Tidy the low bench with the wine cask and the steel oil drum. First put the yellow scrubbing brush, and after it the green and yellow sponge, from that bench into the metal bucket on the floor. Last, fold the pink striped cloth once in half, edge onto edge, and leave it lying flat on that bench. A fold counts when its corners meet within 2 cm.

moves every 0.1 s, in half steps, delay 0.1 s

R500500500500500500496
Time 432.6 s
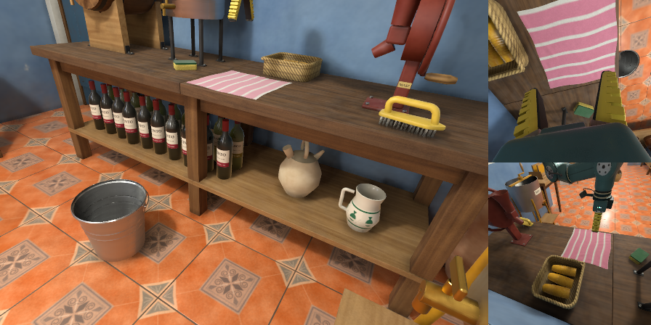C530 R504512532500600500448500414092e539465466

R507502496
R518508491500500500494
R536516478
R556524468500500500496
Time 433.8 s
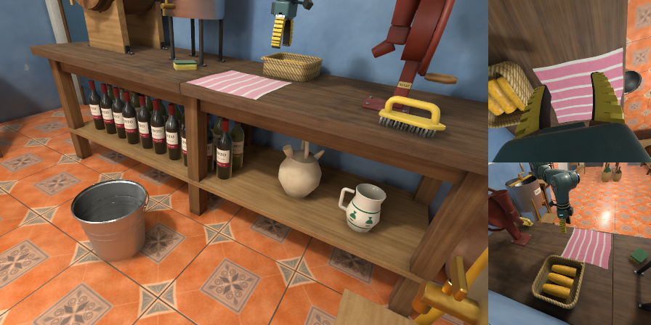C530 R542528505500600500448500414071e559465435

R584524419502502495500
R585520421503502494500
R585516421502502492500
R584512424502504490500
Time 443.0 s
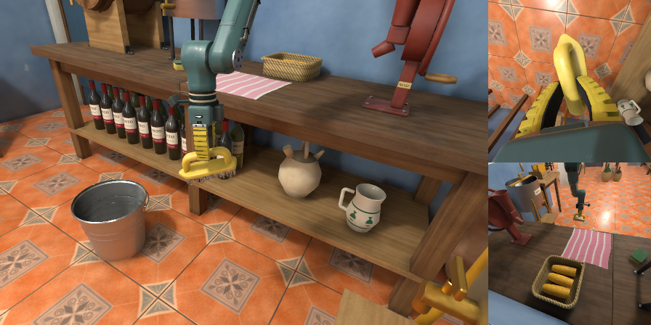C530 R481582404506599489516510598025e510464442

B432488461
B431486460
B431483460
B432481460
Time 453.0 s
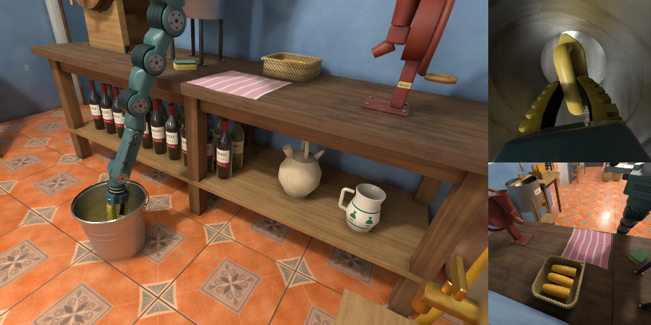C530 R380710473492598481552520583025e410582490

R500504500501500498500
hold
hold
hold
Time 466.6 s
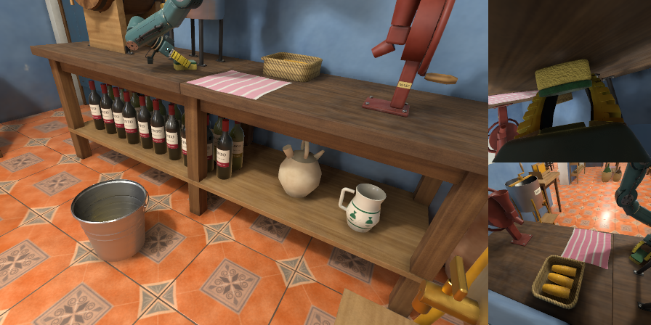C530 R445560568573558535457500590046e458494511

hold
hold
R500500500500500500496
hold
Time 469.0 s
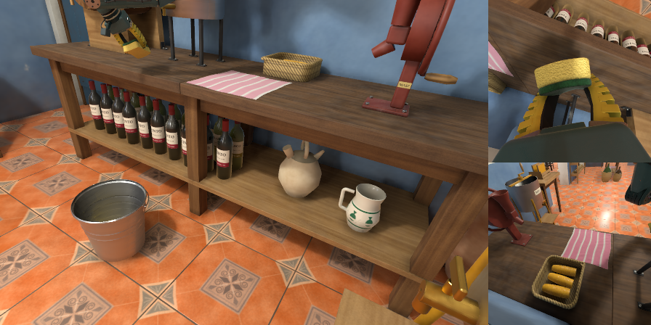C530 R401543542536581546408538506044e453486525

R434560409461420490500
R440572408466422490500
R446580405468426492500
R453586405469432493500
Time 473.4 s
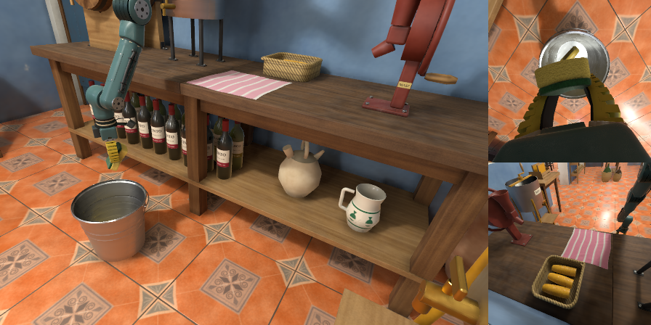C530 R389631473500600500549500413044e419507491

R498546496e498544499
R502548501e500544500
R500548500e500544500
R498546499e500544500
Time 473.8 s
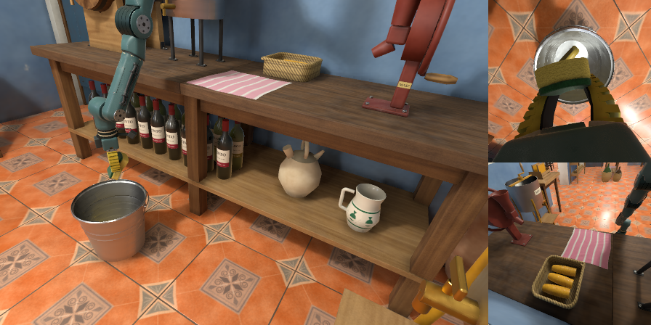C530 R389642472500600500549500413044e419517491

R500546500e500544500
R500546500e500544500
R500548500e500544500
R498548499e502544501
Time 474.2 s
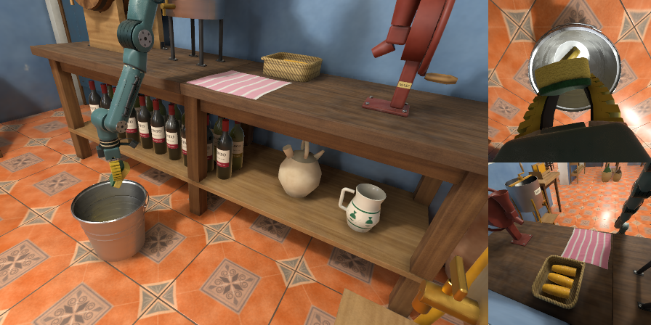C530 R389652473500600500549500413044e419527491

R498548499e501544503
R500548500e502544501
R500548500e502544501
R500546500e498544499
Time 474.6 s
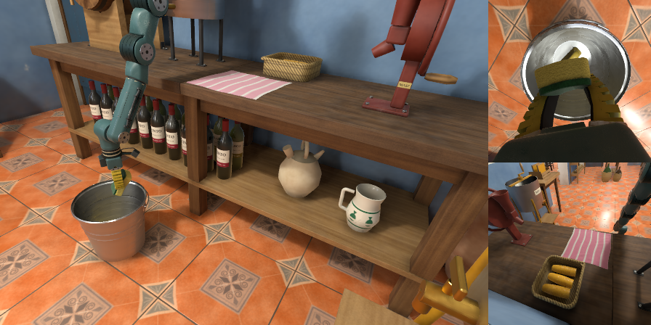C530 R389662473500600500549500413044e419537491

R498546499e500544500
R498546499e500544500
R500546500e500544500
R500546500e500544500
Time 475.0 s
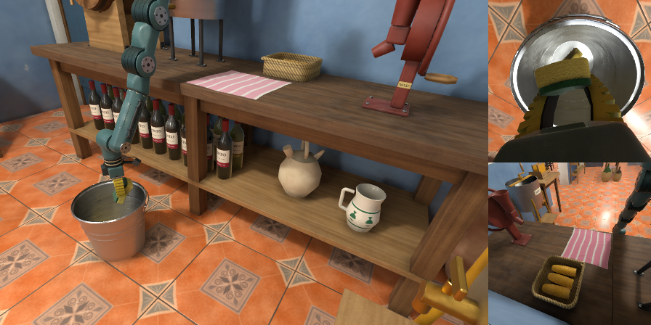C530 R389671473500600500549500413044e419547491

R498548499e501546503
R498548499e502544501
R500548500e502544501
R501546498e500544500
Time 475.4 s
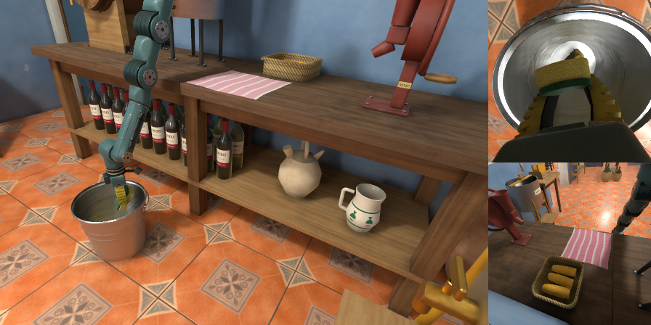C530 R389682473500600500549500413044e419557491

R500548500e502544501
R498546499e500544500
R500546500e500544500
R498548499e500544500
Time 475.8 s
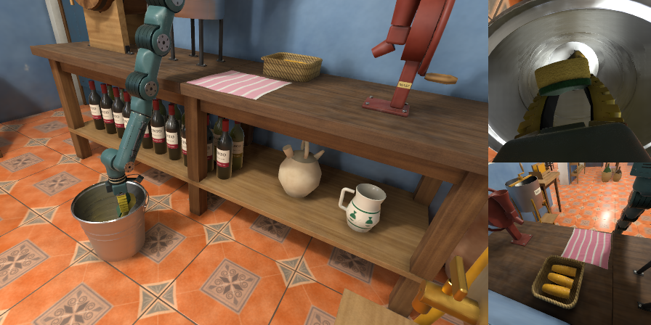C530 R389691473500600500549500413044e419567491

R500546500e500544500
R500544500e499542497
R498540499e486530477
R498534499e471512456
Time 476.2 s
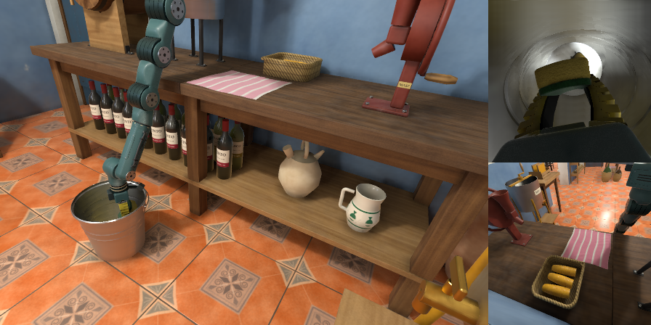C530 R389702473500600500549500413044e419577491

R499526497e476510464
R501518498e491512485
R502512504e500512500
R501506503e501508503
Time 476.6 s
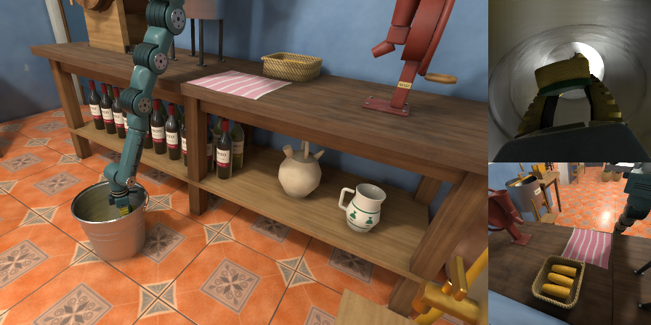C530 R389707472500600500549500413044e415580484

hold
hold
hold
hold
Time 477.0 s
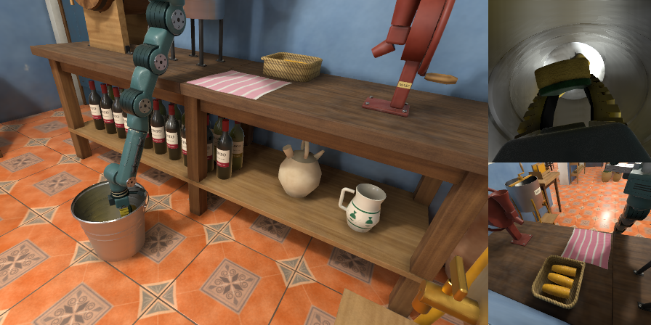C530 R388707472500600500549500413044e415580484

R500500500500500500538
R500500500
hold
hold
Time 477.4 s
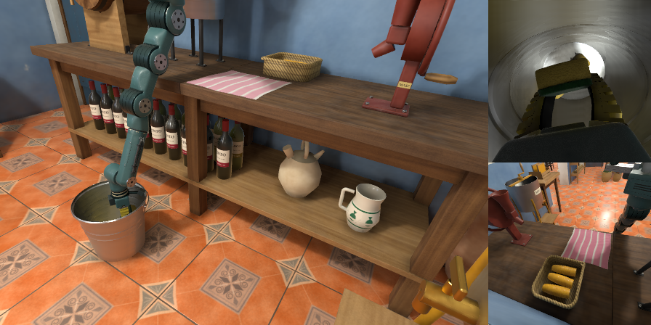C530 R388707472500600500549500413062e415580484

hold
hold
hold
hold
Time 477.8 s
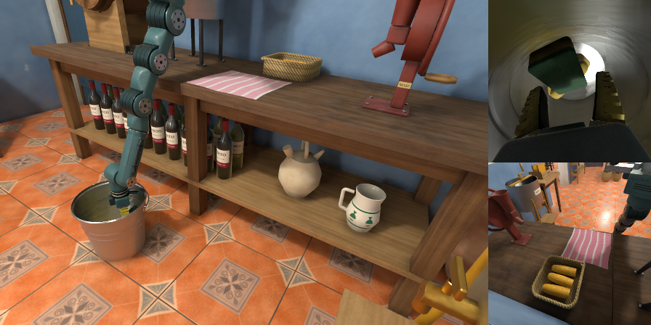C530 R389707473500600500549500413082e415580484

hold
R500496500e502496501
R500488500e502488501
R500480500e502480501
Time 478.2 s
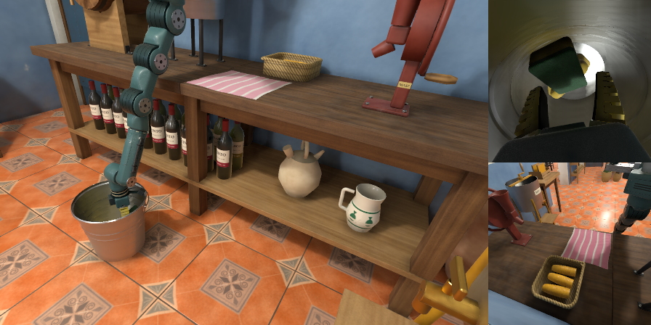C530 R389707473500600500549500413082e415580484

R500474500e501474503
R500468500e501468503
R500462500e500462500
R500456500e495452490
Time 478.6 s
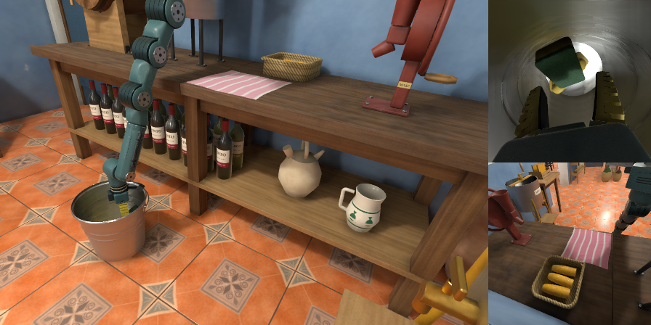C530 R388701473500600500549500413082e415574484

R500450500e486442477
R500450500e487442480
R500456500e497454493
R502458501e500458500
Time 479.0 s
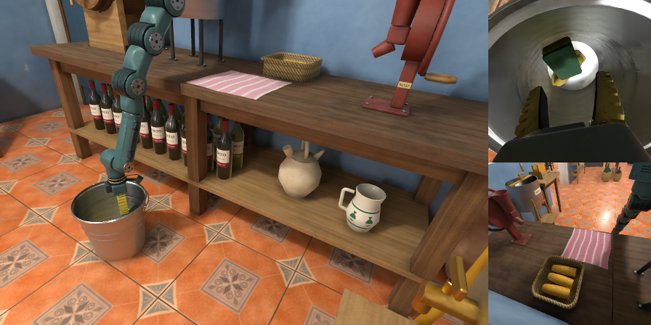C530 R388690472500600500549500413082e412563481

R502460501e502460501
R500460500e500460500
R500462500e502464504
R500460500e501460503
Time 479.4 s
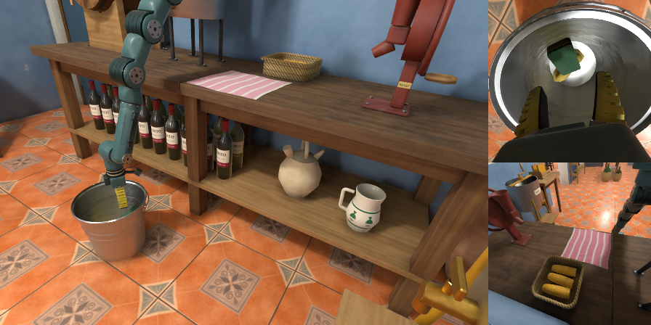C530 R389681472500600500549500413082e412554481

R502458501e498458499
R500458500e500460500
R500458500e502458501
R502460501e502460504
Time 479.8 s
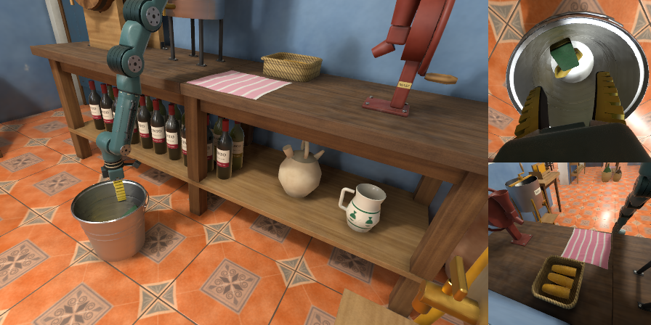C530 R388673472500600500549500413082e412545481

R500458500e500458500
R500458500e500458500
R498460499e501460503
R500462500e501462503
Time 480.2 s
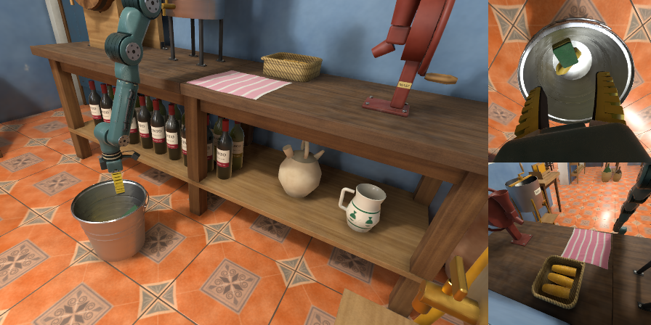C530 R389663472500600500549500413082e412536481

R500460500e500460500
R500456500e498456496
R500458500e500458500
R500460500e502462504
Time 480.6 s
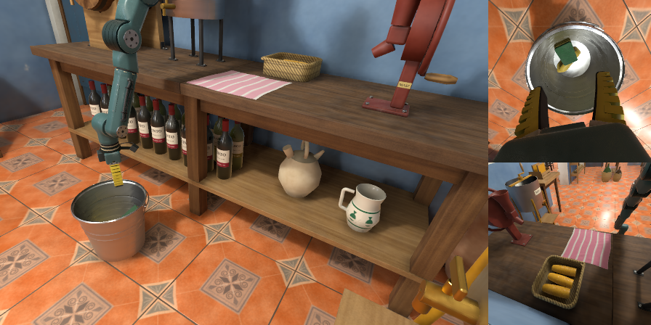C530 R389654472500600500549500413082e412527481

R502458501e500458500
R500458500e502458501
R498458499e502458501
R501458503e498458499
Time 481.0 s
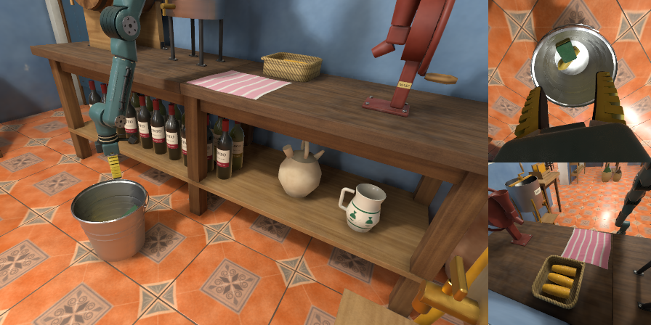C530 R389645472500600500549500413082e412518481

R500460500e502460501
R499460497e502462501
R500460500e500460500
R500460500e500460500
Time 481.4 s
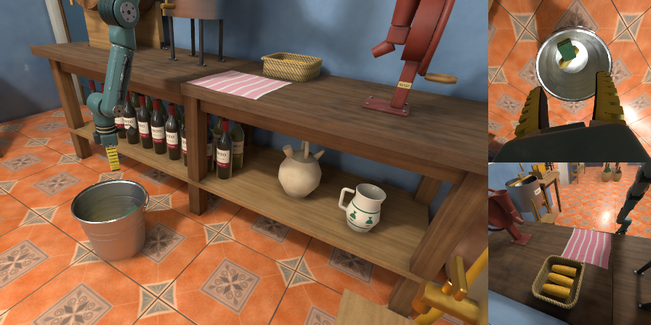C530 R389636473500600500549500413082e412509481

R500458500e498458499
R502458501e498456499
R500458500e500458500
R500458500e502460501
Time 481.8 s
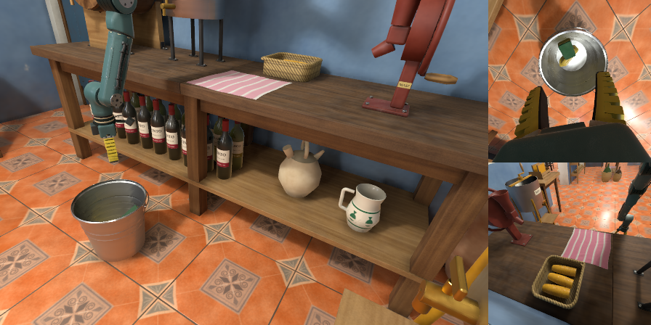C530 R389628472500600500549500413082e412500481

R500458500e500458500
R500460500e500460500
R500462500e501462503
R500466500e505468508
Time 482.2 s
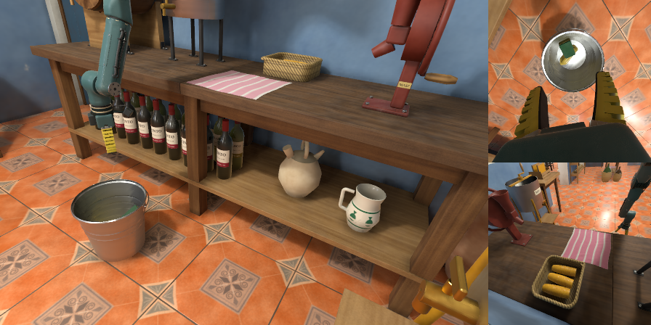C530 R389618472500600500549500413082e412491481

R500470500e512478519
R500478500e516486524
R501486503e509490515
R500492500e501494503
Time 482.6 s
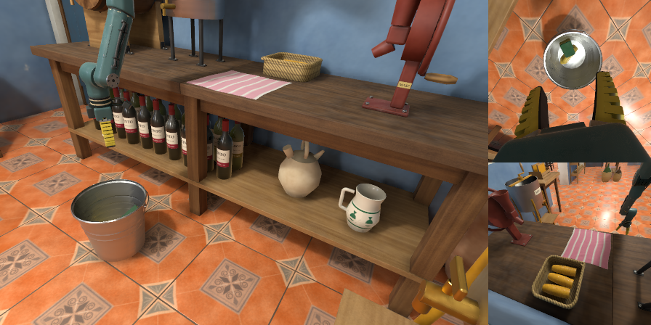C530 R389612473500600500549500413082e415485484

hold
hold
hold
hold
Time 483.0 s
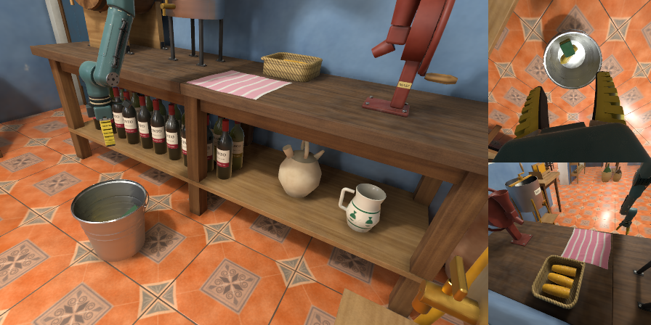C530 R389612473500600500549500413082e415485485

hold
R502500497
R508502486500504500500
R517502473500508500500
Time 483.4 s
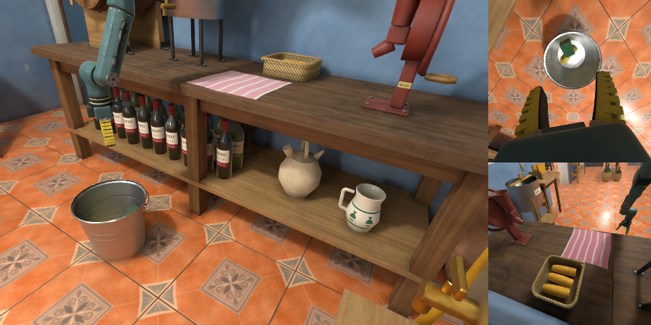C530 R389612472500600500548500412082e415485485

R529502464500510500500
R539498456500512500500e544520520
R549494455500514500500e547520527
R555488454498516499500e547522534
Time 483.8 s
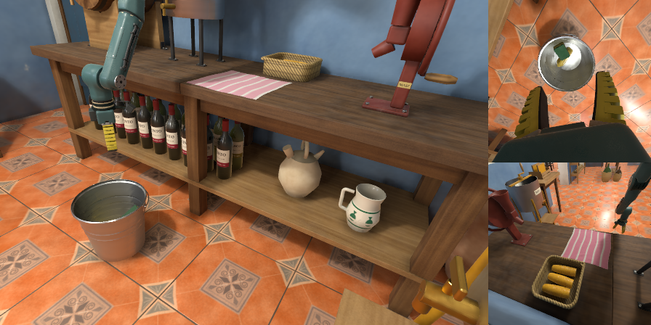C530 R396612463500600500541501409082e423488488

R560482460498518499500e545518542
R561476467498516499500e539518550
R558472475498514499500
R551472482500512500500
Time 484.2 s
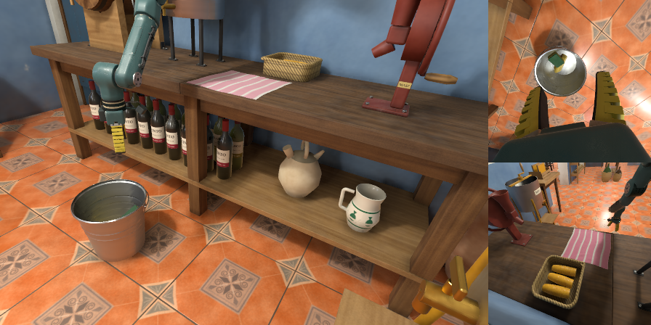C530 R409607455499600500529500404082e433492497

R540476489501510498500
R523486493499506497500
R508494498
hold
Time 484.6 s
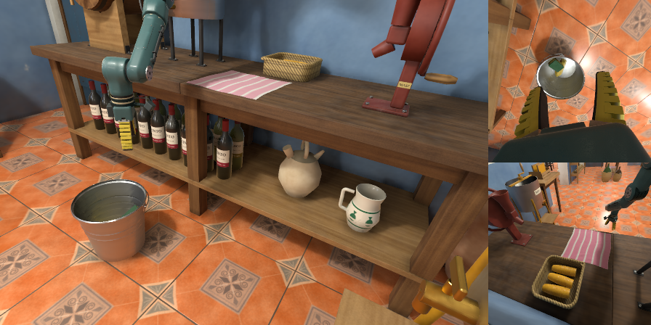C530 R416603453500600500523500403082e436494504

hold
R500500500
R500500500500500500493
R507494500500504500500
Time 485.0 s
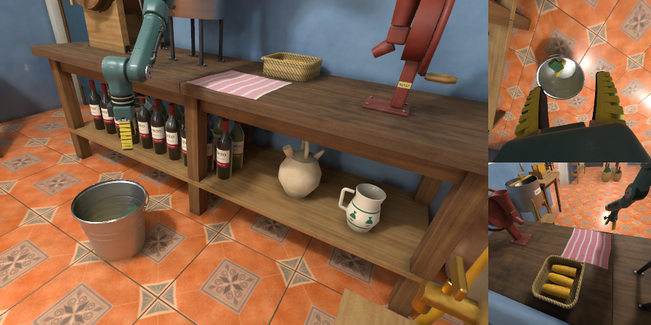C530 R416603453500600500523500403082e436495505

R518486502500506500486
R536474503500512500500
R553458505500518500491
R571442511500524500500
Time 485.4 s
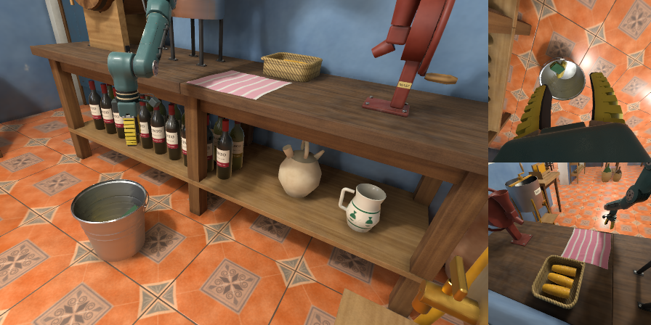C530 R422598453500600500516500401066e438495509

R581430518500528500491
R586422525501528498500
R587420531501526498491
R585420537501526498500
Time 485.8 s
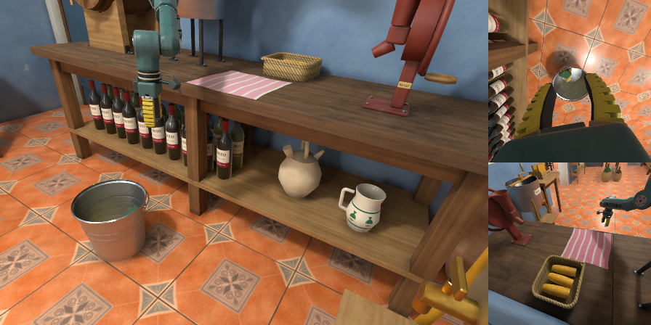C530 R439583458499600500497500400052e437495525

R584422543501524498490
R584424547502524497500
R585426553502522497490
R584430557502520497500
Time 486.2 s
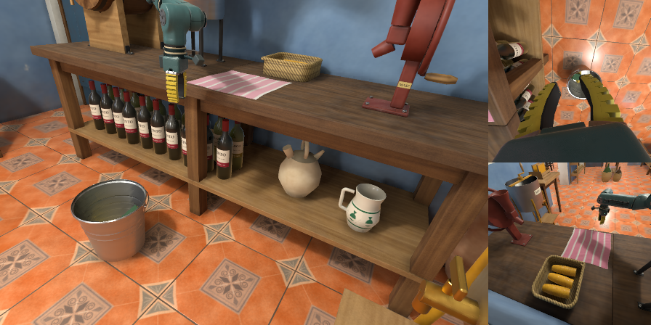C530 R458566467499600499479499402036e428493534

R585436565502520497494
R583444571501518498500
R584450576501518498500
R582460584504516498500
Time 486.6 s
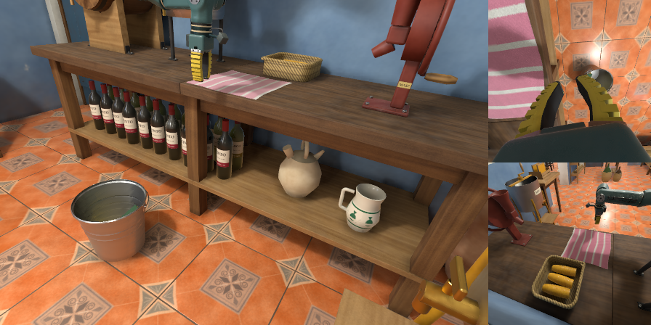C530 R476552481499600499466498406027e419491531

R578468591504514498500
R574474596504512498500
R570482603504512498500
R561488609503510499500
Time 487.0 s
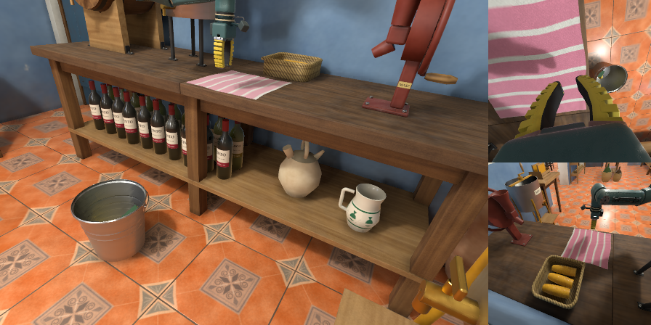C530 R492545501499600499456499410027e419491522

R554492614503508499500
R546496616503508499500
R539498619503508499500
R530500622503506499500
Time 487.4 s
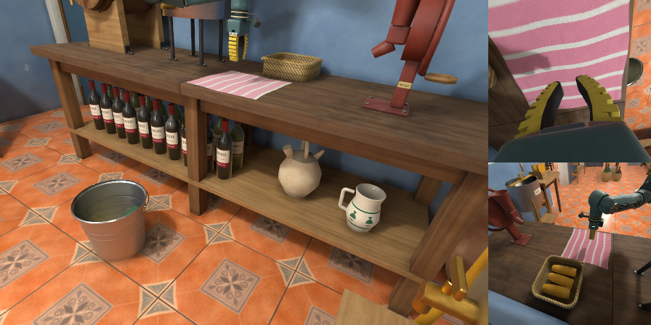C530 R503544525499600499450499413027e428492517

R523500625504504498500
R515500616503504499500
R510500601503504499500
R506502577
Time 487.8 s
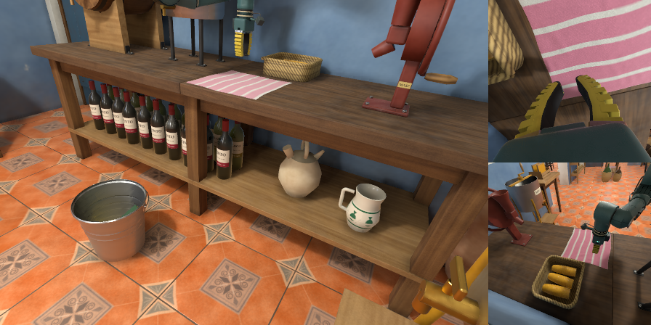C530 R507544550500600499447499415027e438493520

R501502550
R502500527
hold
R501500503
